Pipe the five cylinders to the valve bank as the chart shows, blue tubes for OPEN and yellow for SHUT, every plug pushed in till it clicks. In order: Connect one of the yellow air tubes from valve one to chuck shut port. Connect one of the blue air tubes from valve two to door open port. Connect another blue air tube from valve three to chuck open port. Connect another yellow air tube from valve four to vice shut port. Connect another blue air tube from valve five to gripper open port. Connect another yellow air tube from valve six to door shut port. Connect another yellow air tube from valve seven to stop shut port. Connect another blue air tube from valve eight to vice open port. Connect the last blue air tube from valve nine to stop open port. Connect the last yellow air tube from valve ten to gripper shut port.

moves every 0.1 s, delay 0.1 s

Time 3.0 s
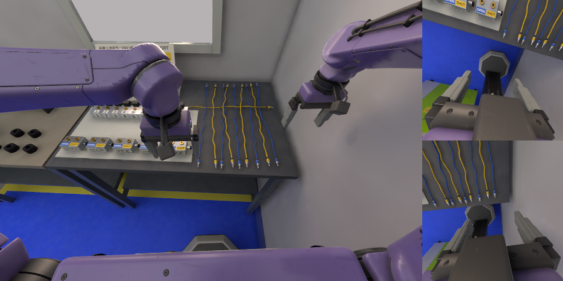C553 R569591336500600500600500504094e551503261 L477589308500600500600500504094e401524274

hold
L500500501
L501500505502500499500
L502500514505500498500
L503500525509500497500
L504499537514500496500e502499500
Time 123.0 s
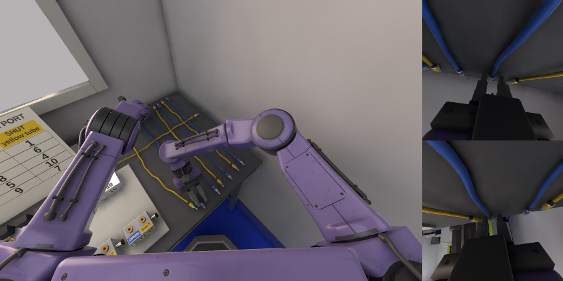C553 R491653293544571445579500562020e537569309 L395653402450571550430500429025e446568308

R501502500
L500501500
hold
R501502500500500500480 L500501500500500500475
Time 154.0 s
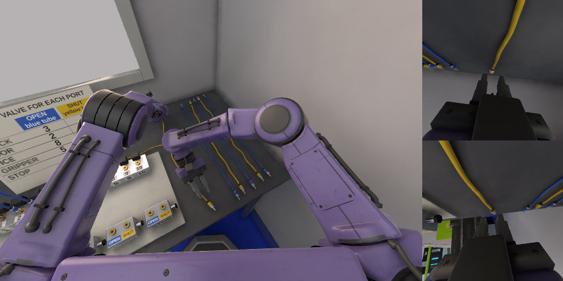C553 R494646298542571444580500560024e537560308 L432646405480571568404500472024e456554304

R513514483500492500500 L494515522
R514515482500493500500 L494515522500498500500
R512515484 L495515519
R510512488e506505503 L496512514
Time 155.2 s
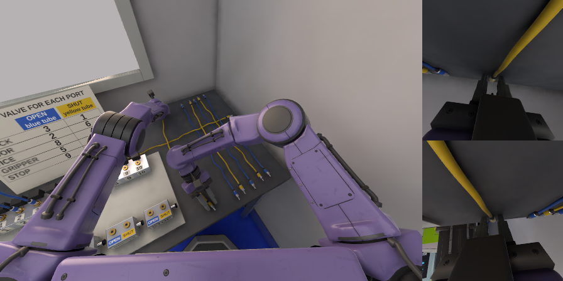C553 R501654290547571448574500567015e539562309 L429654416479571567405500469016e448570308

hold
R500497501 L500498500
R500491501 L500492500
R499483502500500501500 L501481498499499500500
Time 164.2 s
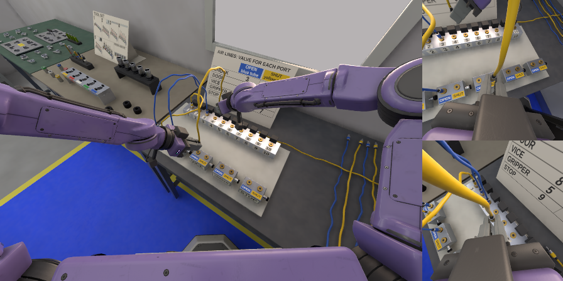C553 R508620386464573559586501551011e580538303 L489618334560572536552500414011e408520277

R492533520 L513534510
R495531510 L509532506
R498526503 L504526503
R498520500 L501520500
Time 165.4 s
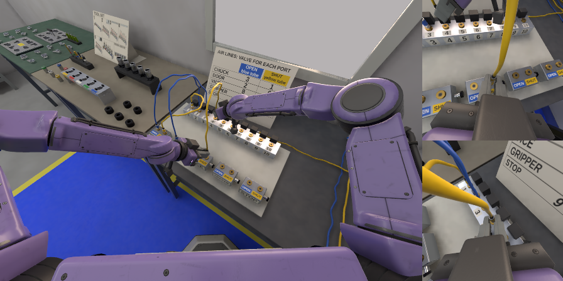C553 R505635394462571560585501553011e574550309 L495635337559570539555500416011e399547291

hold
R499502500 L499504500
R497506501 L498507500500500499500
R497510501 L498511500
R498512501 L499511499
R499510500 L500510499
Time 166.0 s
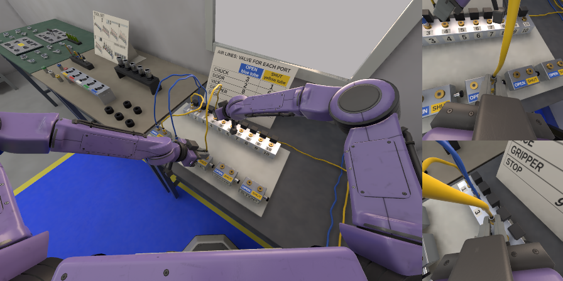C553 R505637395462571560585501553011e573551310 L494636337560570539555500416011e398549291

R500507500 L500507500
hold
L500503499500500500500
L500503499
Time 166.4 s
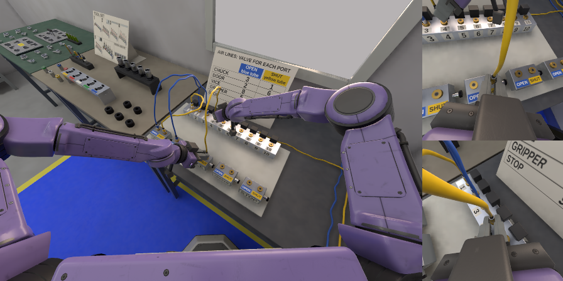C553 R505639395462570560585501553011e572553311 L494639337560570540555500416011e397552292

hold
hold
hold
R500506500 L500505499
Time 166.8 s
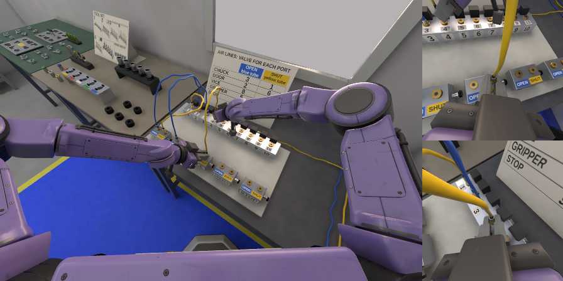C553 R505639395462570560585500553011e573553311 L494639337560569540555501417011e396553292

R499510500 L500509499
R499514500 L500512500
R500515500 L499514500
hold
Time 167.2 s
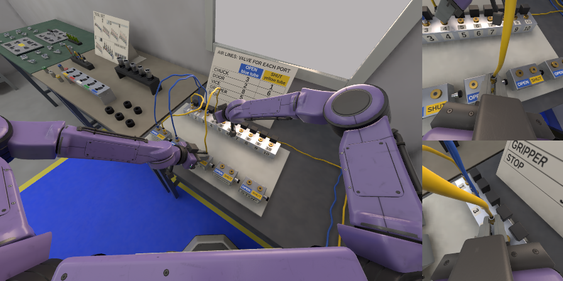C553 R505641396462570561585500553011e573555312 L494640338560568541555501416011e396555293

L500511500
hold
hold
R499507500 L500507500
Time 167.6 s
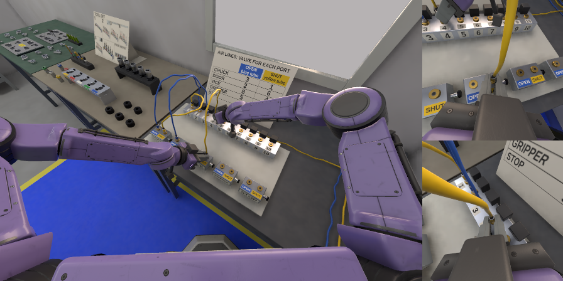C553 R505642396462569561585500553011e573556312 L494641338561568541555501416011e395557293

R499505500 L499504500
R499502500 L499502499
R499500500 L499500499
hold
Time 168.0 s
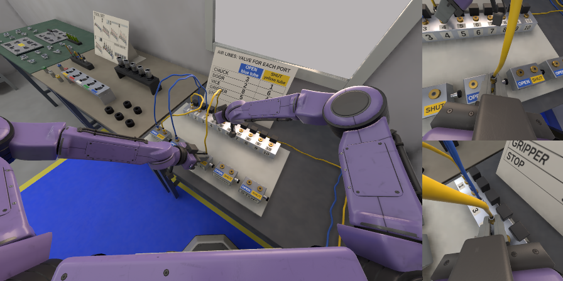C553 R504641395462570560585501553011e573556311 L494641337561569540555501416011e395556292

hold
hold
hold
hold
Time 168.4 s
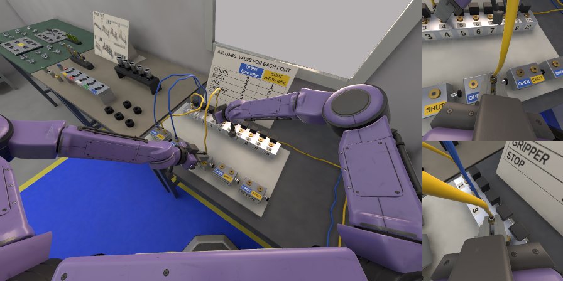C553 R505641395462571560585501553011e572555311 L494641337560569540555500416011e396555292

hold
hold
hold
hold
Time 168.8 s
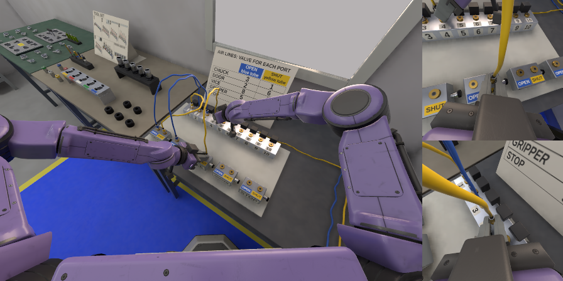C553 R505641395462571560585501553011e572555311 L494641337560569540555500416011e396555292

hold
R500500500500500500515 L499500499500500501515
R500500500500500500508 L499500499500500501508
hold
hold
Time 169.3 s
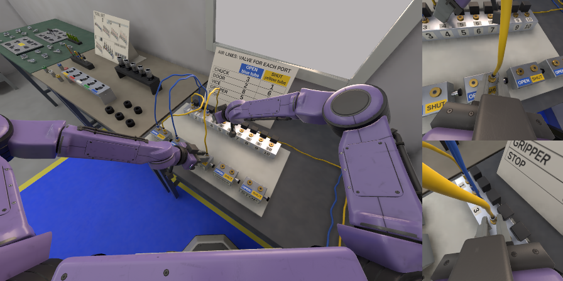C553 R505641395462571560585500553019e573555311 L494641337560569540555501416019e397554292

R502498499 L500498500
R505493495500500500500 L495492497
R508484488 L489482494
R511473478499500500500 L483471491499500500500e490469478
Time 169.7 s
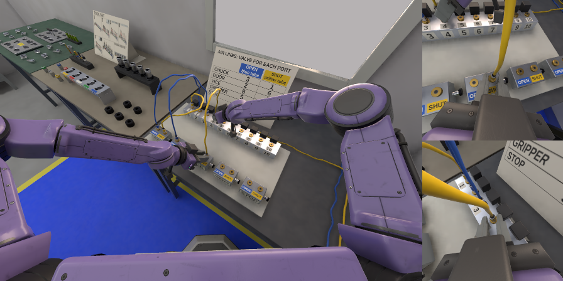C553 R505640394462571560585501553019e573554310 L493640336560570540555501416019e396553291

R512465468498499498505 L478462490499501501505e495452470
R510461461496498497500 L476455491e508434463
R507461454494496496500 L475451495498502502500e534413457
R502462447491496494500e515460473 L476447502498502503500e566401450
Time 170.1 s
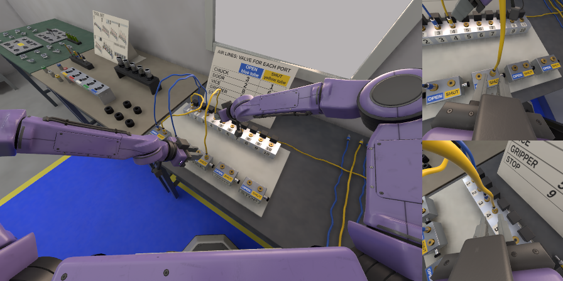C553 R509629384463572558584500554024e580544306 L487627333560570539554500416024e394540283

R498464441489495493500 L476443510497502504500e588405444
R493465437487494491500 L478438517498502505500e594424442
R491468437486493490500 L478437518497503506500e581449448
R490469441486493490500 L480442516497503506500e556470458
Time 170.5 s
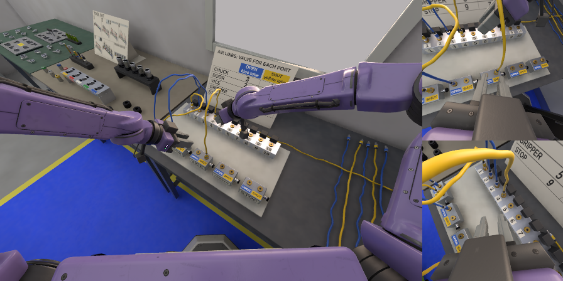C553 R508617366466581548581500558024e585532297 L479609336558573535552500414024e416511267

R490471446487493491500 L481448513496503506500e513487472
R490471446488494491500 L482449513496504505500e468502483
R491469443488494491500 L481445515497504505500e444511490
R491468438487493489500 L477441517498503506500e447514494
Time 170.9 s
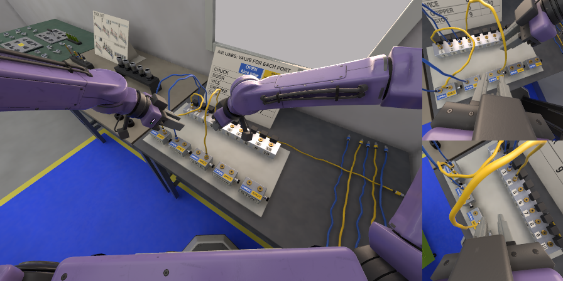C553 R505607348472590534577500564024e587526291 L474592340555578529548499412024e425504256

R491466435486493488500 L474438518498503507500e466510496
R492465432486492488500 L473437518497503507500
R492465432486492488500 L474435518497503507500
R493467437487493488500 L477440517497503506500
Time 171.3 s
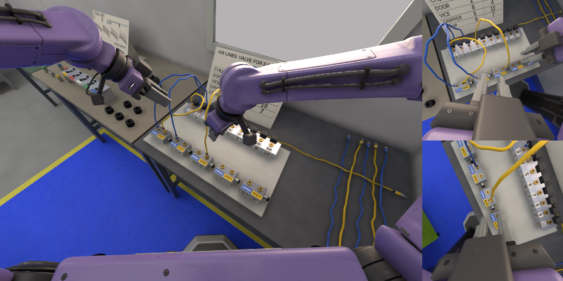C553 R503596327481596519572500569024e587519284 L466572346551582525544500410024e412507254

R494472447489494490500e487485485 L482451514498503505500
R495480462492496492500e491491491 L487467510
R497489479e495496496 L494482506
hold
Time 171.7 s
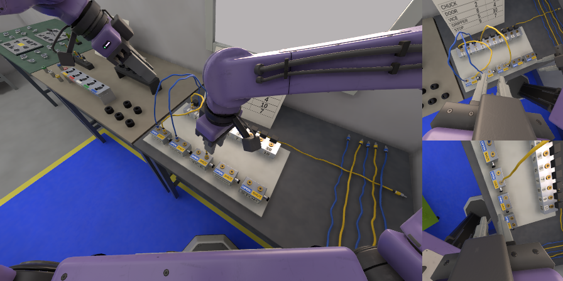C553 R502588311491599508568500574024e583514278 L459556350547585522542501409024e414507256

hold
hold
hold
hold
B500500496
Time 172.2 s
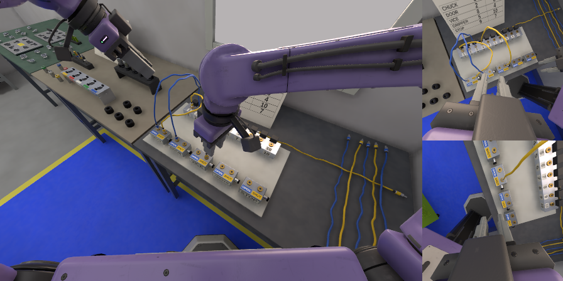C553 R501587310492599507567500574024e582513278 L459555350547586522542501409024e414507256

B501500490
B502500481
B503500473
L502500501 B503500464
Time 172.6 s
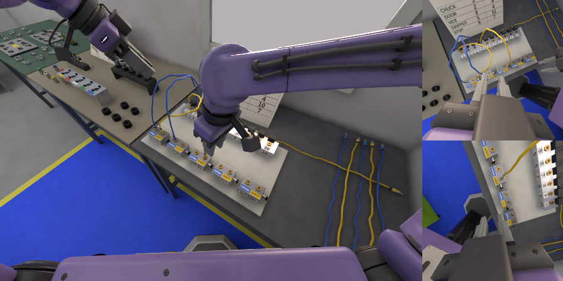C553 R501587310492599507567500574024e583513278 L459555350547585522542501409024e414507257

R502500500 B504500457
B504500450
B505500444
L501500500 B506500438
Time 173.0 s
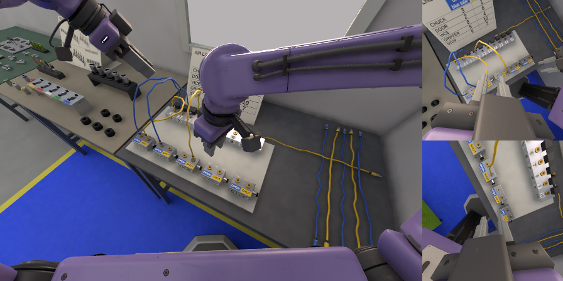C553 R502587310492599507567500574024e583513278 L459555350547586522542500409024e414507256

B507500433
L501500501500501500500 B507500428
B507499423
B507499419
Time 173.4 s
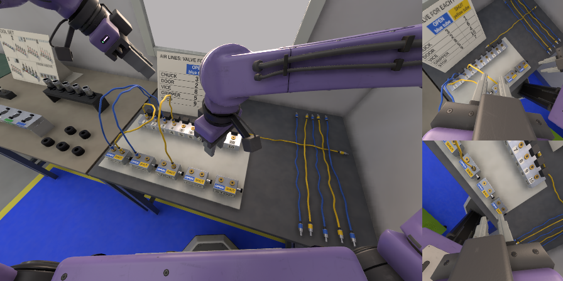C553 R502587310492599507567500574024e583513278 L460555350547586522541500409024e414507256

B507499416
B508499414
L501500500 B508499412
R501500500 L501500500 B508499411
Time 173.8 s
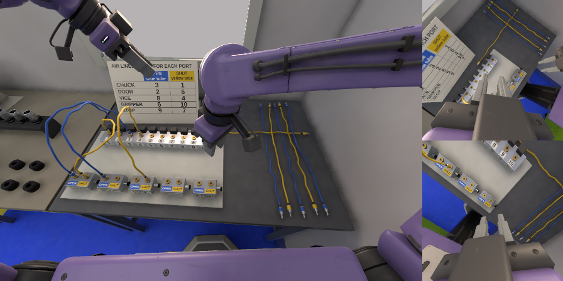C553 R502587310492599507567500574024e583513278 L460555350547585521541500409024e414507257

B508499411
B509499412
B508499413
B508499415
